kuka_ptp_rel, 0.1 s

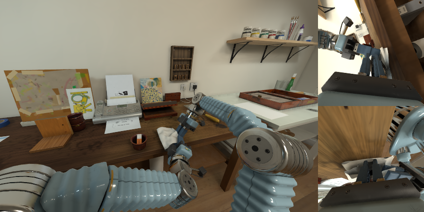R joints 5 11 -3 81 16 94 -104, 462 -247 19, -8 59 -81, -99 -13 0, 14. L joints -51 30 20 116 55 -61 5, 418 -235 39, 90 -44 -9, 16 50 -85, 12. Torso joints 250. Camera 61 -28 390, 88 -26 -40, -29 -96 0

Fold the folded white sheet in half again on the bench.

L: PTP_REL {A1 0.10, A2 -0.20, A3 0.15, A4 -0.25, A5 0.40, A6 0.32, A7 0.17}
L: GRIP(18.0)
